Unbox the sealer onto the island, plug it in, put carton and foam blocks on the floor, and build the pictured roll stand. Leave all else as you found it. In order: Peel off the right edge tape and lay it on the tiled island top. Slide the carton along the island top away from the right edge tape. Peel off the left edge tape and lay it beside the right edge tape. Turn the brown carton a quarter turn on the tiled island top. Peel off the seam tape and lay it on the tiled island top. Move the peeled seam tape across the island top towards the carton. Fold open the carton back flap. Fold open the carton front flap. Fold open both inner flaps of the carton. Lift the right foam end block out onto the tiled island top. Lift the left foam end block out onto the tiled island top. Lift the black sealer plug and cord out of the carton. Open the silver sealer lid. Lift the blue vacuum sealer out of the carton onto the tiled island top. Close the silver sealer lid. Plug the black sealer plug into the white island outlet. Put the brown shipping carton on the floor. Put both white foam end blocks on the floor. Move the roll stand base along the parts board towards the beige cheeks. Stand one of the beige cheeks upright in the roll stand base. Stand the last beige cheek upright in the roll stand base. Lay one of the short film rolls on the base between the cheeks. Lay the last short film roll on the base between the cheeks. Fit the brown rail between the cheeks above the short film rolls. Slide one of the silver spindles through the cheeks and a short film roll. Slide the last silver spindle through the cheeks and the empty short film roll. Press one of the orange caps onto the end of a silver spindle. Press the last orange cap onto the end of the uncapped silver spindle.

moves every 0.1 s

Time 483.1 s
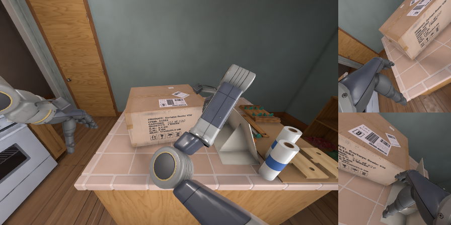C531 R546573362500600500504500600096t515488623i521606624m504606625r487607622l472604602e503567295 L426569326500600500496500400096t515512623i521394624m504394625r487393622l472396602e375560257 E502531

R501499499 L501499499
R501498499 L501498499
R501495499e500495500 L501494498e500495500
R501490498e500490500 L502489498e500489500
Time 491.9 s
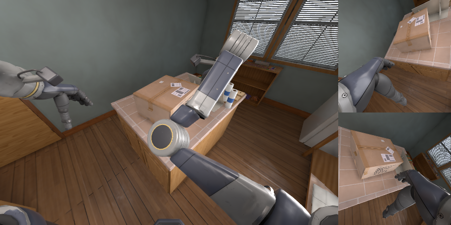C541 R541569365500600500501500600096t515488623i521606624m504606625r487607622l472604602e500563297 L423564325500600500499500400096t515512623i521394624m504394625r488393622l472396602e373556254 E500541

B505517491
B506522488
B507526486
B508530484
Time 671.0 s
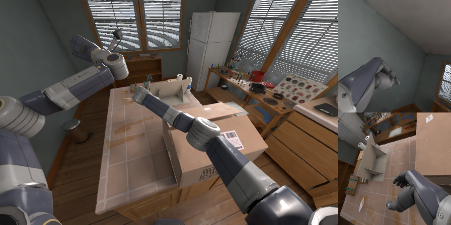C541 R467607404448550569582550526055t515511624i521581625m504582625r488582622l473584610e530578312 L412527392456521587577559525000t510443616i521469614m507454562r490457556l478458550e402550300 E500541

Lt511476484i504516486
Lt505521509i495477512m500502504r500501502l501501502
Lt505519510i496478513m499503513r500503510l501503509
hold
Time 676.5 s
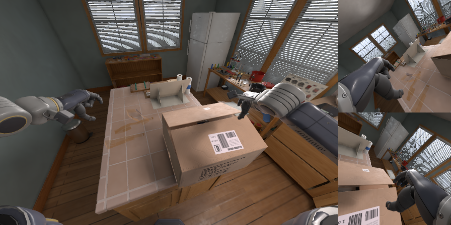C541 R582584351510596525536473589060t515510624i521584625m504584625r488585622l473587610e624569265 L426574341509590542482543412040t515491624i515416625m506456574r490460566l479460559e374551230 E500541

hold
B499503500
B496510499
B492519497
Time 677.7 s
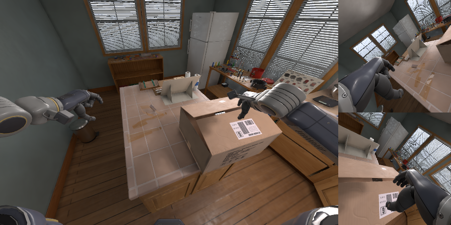C541 R582584351509596525536473589060t515510624i521584625m504584625r488585622l473587610e627569267 L426574341509590542482543412040t515491624i515416625m506456574r490460566l479460559e377551231 E500541

B474562492
B474561492
B475560492
B476557492
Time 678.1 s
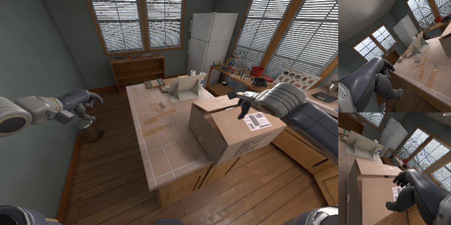C541 R582584351510596525536473589060t515510624i521584625m504584625r488585622l473587610e624569265 L426574341509590542482543412040t515491624i515416625m506456574r490460566l479460559e375551231 E500541

B478553492
B480548493
R503500499500500500500 B482542494
B485535495
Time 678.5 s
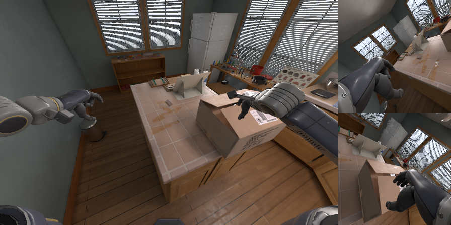C541 R583584351510596525536473589060t515510624i521584625m504584625r488585622l473587610e627569267 L426574341509590542482543412040t515491624i515416625m506456574r490460566l479460559e377551231 E500541

B488527496
B492520497
B495512498
B498505499
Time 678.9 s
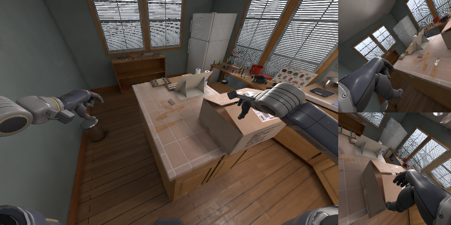C541 R583584351510596525536473589060t515510624i521584625m504584625r488585622l473587610e625569266 L427574341509590543482544412040t515491624i515416625m506456574r490460566l479460559e376551231 E500541

R503501500 B501507498
B503518494
B505531490
B507541487
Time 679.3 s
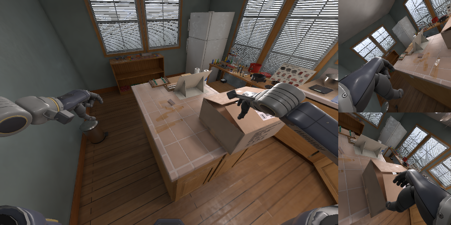C541 R581585351509596525536473589060t515510624i521584625m504584625r488585622l473587610e622569266 L425574341508590542481543412040t515491624i515416625m506456574r490460566l479460559e373551229 E500541

B508549484
B508554482
B509556481
B509556482
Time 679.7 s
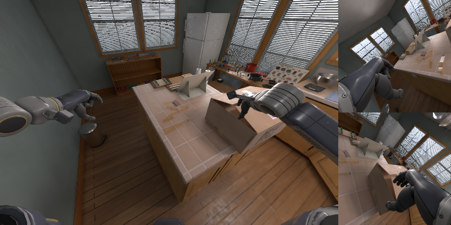C541 R583584351510596525536473589060t515510624i521584625m504584625r488585622l473587610e628569266 L426574341509590543482544412040t515491624i515416625m506456574r490460566l479460559e379551229 E500541

B509553482
B508549483
B507542486
B505533489
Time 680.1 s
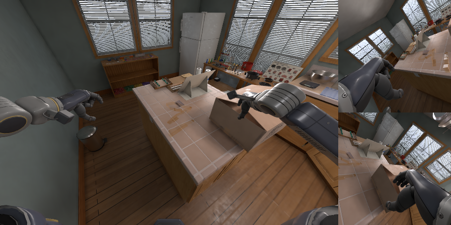C541 R582584351510596525536473589060t515510624i521584625m504584625r488585622l473587610e625569265 L426574341509590542482543412040t515491624i515416625m506456574r490460566l479460559e375551230 E500541

B503523493
B502512496
B502504499
B506502499
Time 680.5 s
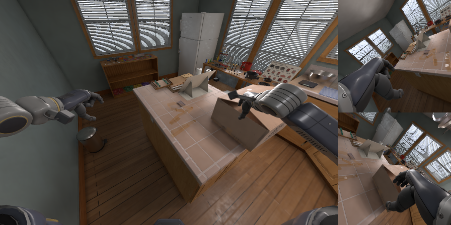C541 R583584351510596525536473589060t515510624i521584625m504584625r488585622l473587610e626569264 L427574341509590543482544412040t515491624i515416625m506456574r490460566l479460559e376551231 E500541

B512506499
B518512498
B524516497
B530519496
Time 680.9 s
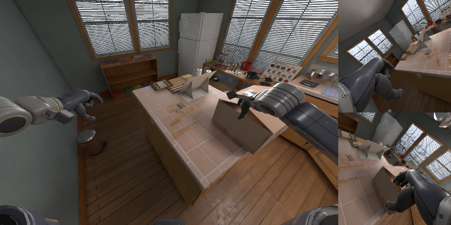C541 R582584351510596525536473589060t515510624i521584625m504584625r488585622l473587610e624569265 L425574341509590543482543412040t515491624i515416625m506456574r490460566l479460559e374551230 E500541

B534522496
B538525495
B543528494
B547530494
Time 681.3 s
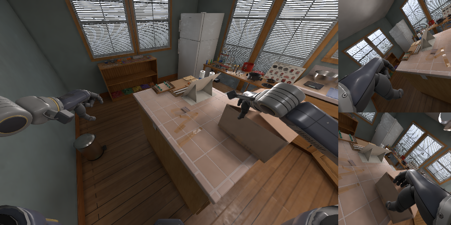C541 R582584351510596525536473589060t515510624i521584625m504584625r488585622l473587610e625569264 L426574341509590543482543412040t515491624i515416625m506456574r490460566l479460559e375551228 E500541

B550531494
B552533494
B555535494
B557536493
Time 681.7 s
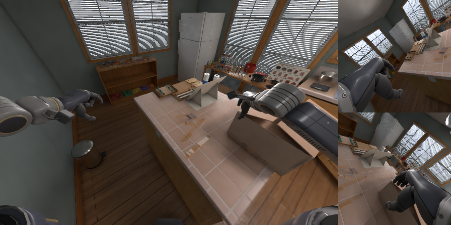C541 R582584351510596525536473589060t515510624i521584625m504584625r488585622l473587610e624569265 L426574341509590542482543412040t515491624i515416625m506456574r490460566l479460559e374551231 E500541

B557536493
B557537493
B557536493
B557536493
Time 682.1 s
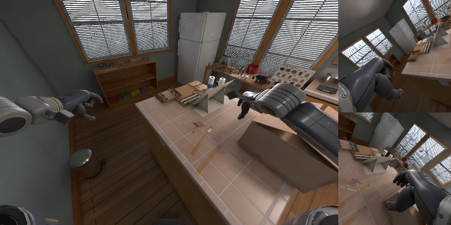C541 R582584351510596525536473589060t515510624i521584625m504584625r488585622l473587610e626569262 L426574341509590542482543412040t515491624i515416625m506456574r490460566l479460559e376551227 E500541

B555535493
B552533493
B550531494
B547530494
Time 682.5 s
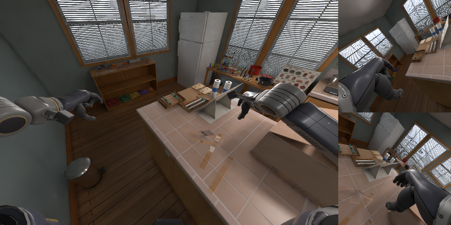C541 R582584350510596525536473589060t515510624i521584625m504584625r488585622l473587610e626569262 L426574341509590542482543412040t515491624i515416625m506456574r490460566l479460559e376551227 E500541

B543528495
B538525495
B534521496
B529518496
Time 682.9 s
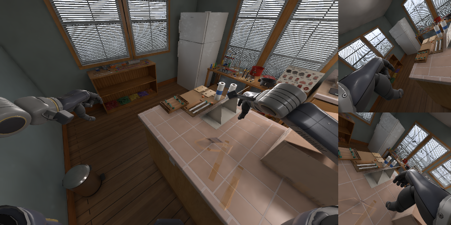C541 R582584350510596525536473589060t515510624i521584625m504584625r488585622l473587610e626569262 L426574340509590542482543412040t515491624i515416625m506456574r490460566l479460559e376551227 E500541

B524515497
B518512498
B512508499
B506504499
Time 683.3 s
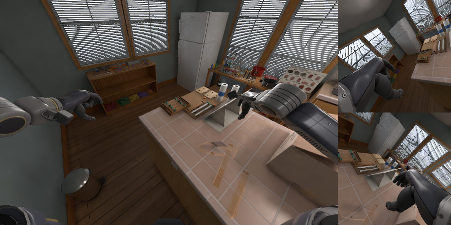C541 R582584350510596525536473589060t515510624i521584625m504584625r488585622l473587610e624569264 L426574340509590542482543412040t515491624i515416625m506456574r490460566l479460559e375551229 E500541

hold
hold
hold
hold
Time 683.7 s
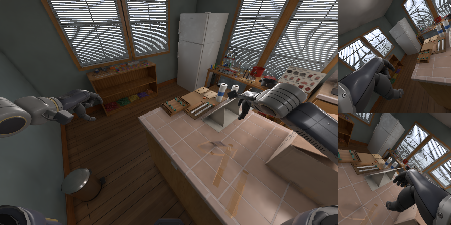C541 R582584351510596525536473589060t515510624i521584625m504584625r488585622l473587610e624569265 L426574341509590543482544412040t515491624i515416625m506456574r490460566l479460559e374551231 E500541

hold
hold
hold
hold
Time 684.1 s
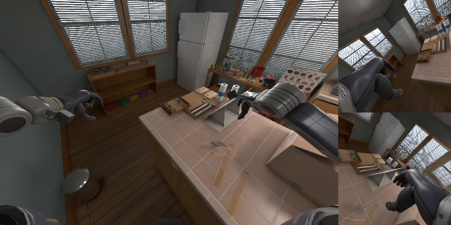C541 R582584351510596525536473589060t515510624i521584625m504584625r488585622l473587610e624569265 L426574341509590542482543412040t515491624i515416625m506456574r490460566l479460559e374551230 E500541

R501499497
hold
R500507500t500506500i500495500m500495500r500492500l500493500
R500520502r500490500l500490500
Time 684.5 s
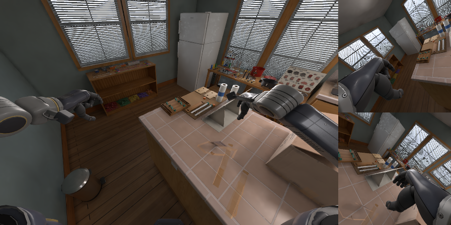C541 R582586351510596525536473589054t515512624i521582625m504582625r488580622l473582610e624570265 L426574341509590542482543412040t515491624i515416625m506456574r490460566l479460559e374551230 E500541

R500533503t500505500i500495500m500495500r500495500
R500545504t500504500i500495500m500495500r500497500l500498499e498525493
R500552504t500504500i500495500m500495500l500499500e497527491
R501553503t500499500i500499500m501500500e494530491
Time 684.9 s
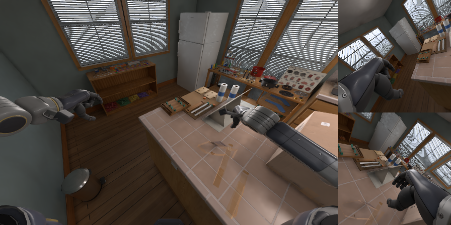C541 R582607353510596525536473589043t515518624i521575625m504575625r488575622l473577609e623580262 L426574341509590542482543412040t515491624i515416625m506456574r490460566l479460559e374551230 E500541

R500553504t500507499i500496499m500498499e493529492
R500554505t500502500i500499500m500499500e492528493
R500554505t500510499i500495500m500497500e490528493
R500553504t500499500i500501500m500499500e488527494
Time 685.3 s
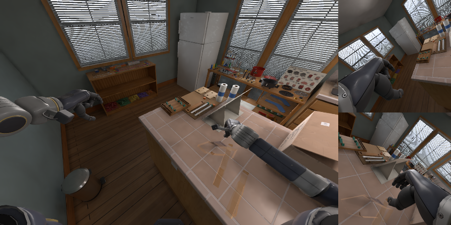C541 R582632356510596525536473589034t515524624i521572625m504574625r488575622l473577610e619593258 L426574341509590542482543412040t515491624i515416625m506456574r490460566l479460559e374551230 E500541

R500551505i500501500e488524495
R501548505m500501500e488522497
R502542505e489518499
R503535506e491514501
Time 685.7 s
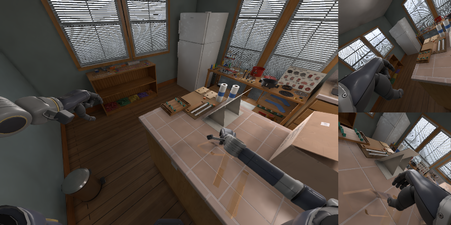C541 R583650358510596525536473589039t515520624i521574625m504574625r488575622l473577610e614603257 L426574341509590542482543412040t515491624i515416625m506456574r490460566l479460559e374551230 E500541

R503530506e491511503
R503528506e491511504
R503525506e492510504
R502520505e493508504
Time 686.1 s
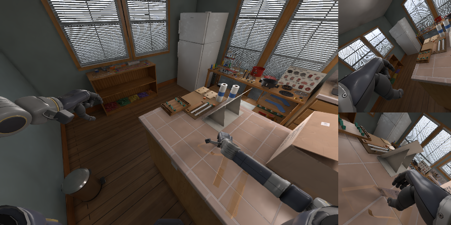C541 R584664362510596525536473589039t515520624i521574625m504575625r488575622l473577610e610608258 L426574341509590542482543412040t515491624i515416625m506456574r490460566l479460559e374551230 E500541

R501513502
hold
R501500499
hold
Rt500504500i500496500m500496500r500495500l500497500
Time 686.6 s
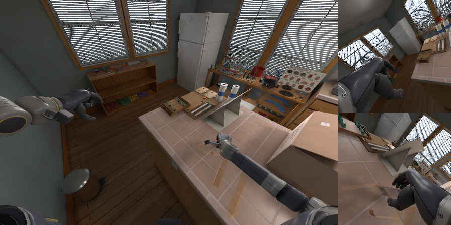C541 R584667363510596525536473589039t515520624i521574625m504575625r488575622l473577610e609609258 L426574341509590542482543412040t515491624i515416625m506456574r490460566l479460559e374551230 E500541

hold
Ri500496500m500495500r500495500l500497500
Rt500503500i500496500m500496500r500495500l500497500
Ri500496500m500496500r500495500l500497500
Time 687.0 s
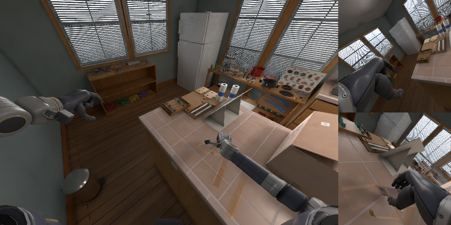C541 R584667363510596525536473589030t515524624i521569625m504569625r488569622l473573610e609609258 L426574341509590542482543412040t515491624i515416625m506456574r490460566l479460559e374551230 E500541

Rt500503500i500496500m500496500r500495500l500496500
Rt500503500i500496500m500496500r499495500l500496500
Rt500503500i500496500m500496500r499495500l500495500
Rt500503500i500496500m500495500r500495500l500494500
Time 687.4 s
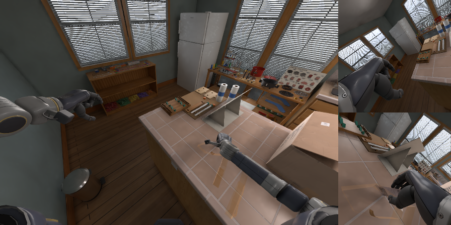C541 R584667363510596525536473589022t515527624i521564625m504564625r487563622l473568610e609609258 L426574341509590542482543412040t515491624i515416625m506456574r490460566l479460559e374551230 E500541

Rt500503500i500496500m500495500r500495500l500494500
Rt499503500i500496500m500495500r500494500l500494500
Rt499504500i500496500m500495500r500494500l500494499
Rt500504500i500496500m500495500r500494500l500494499
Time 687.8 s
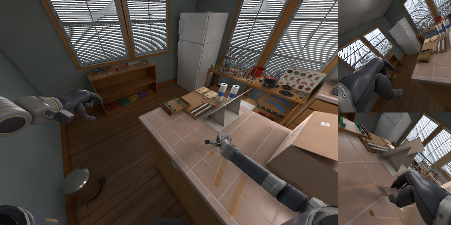C541 R584667363510596525536473589013t515531624i521559625m504558625r487556622l473561610e609609258 L426574341509590542482543412040t515491624i515416625m506456574r490460566l479460559e374551230 E500541

Rt500504500i500495500m500495500l500495500
Rt500504500i500495500m500495500l500496500
Rt500504500i500495500m500496500l500497500
Rt500504500i500496500
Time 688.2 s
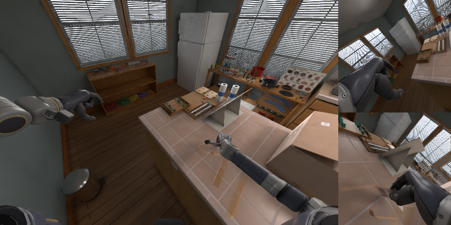C541 R584667363510596525536473589002t515536624i521554625m504552625r487551622l473554609e609609258 L426574341509590542482543412040t515491624i515416625m506456574r490460566l479460559e374551230 E500541

Rt500504500
Rt500501500i500499500r500499500l500499500
Rt501510496i500494497m500497498r500496500l500496500
Rt502520492i499489495m500494497
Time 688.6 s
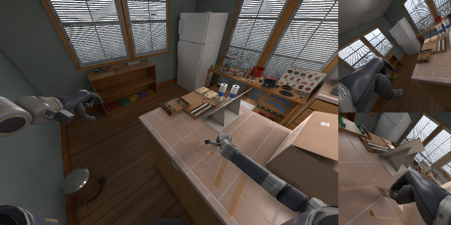C541 R584667363510596525536473589000t515538624i521551625m504551625r487550622l473552609e609609259 L426574341509590542482543412040t515491624i515416625m506456574r490460566l479460559e374551230 E500541

Rt503527488i498485493m501492496
Rt503525488r501495498
hold
Rt501526488r502494497
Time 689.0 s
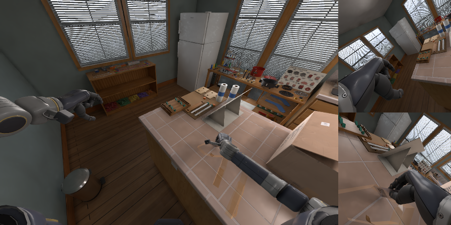C541 R584667363510596525536473589000t517539624i527549625m505549625r487549622l473549609e609609258 L426574341509590542482543412040t515491624i515416625m506456574r490460566l479460559e374551230 E500541

hold
hold
hold
Ri493486493
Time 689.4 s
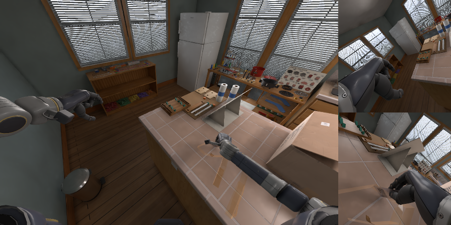C541 R584667363510596525536473589000t517539624i526549625m505549625r488548622l473549609e609609258 L426574341509590542482543412040t515491624i515416625m506456574r490460566l479460559e374551230 E500541

hold
hold
hold
Rr500499499
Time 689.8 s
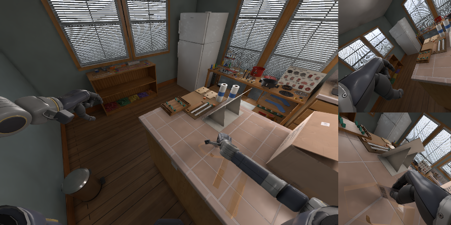C541 R584667363510596525536473589000t516540623i519551625m505548624r488545621l473549609e609609258 L426574341509590542482543412040t515491624i515416625m506456574r490460566l479460559e374551230 E500541

R500500500
hold
hold
hold
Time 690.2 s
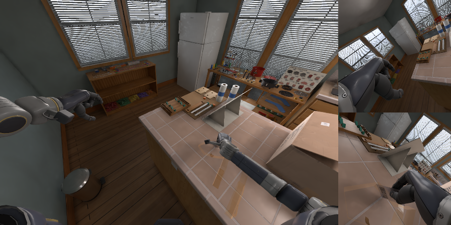C541 R584667363510596525536473589000t516540623i519551625m505548624r488545621l473549609e609609259 L426574341509590542482543412040t515491624i515416625m506456574r490460566l479460559e374551230 E500541

R501493499
R501485499
R500478499
R501474499r500499500e508488503
